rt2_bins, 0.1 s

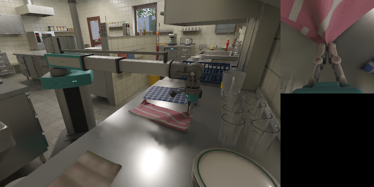R 726 700 32, -1 0 -100, -100 9 1, 2. Camera 1215 336 376, -89 23 -40, 26 97 -3

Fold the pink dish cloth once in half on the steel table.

0 129 130 128 128 128 128 255
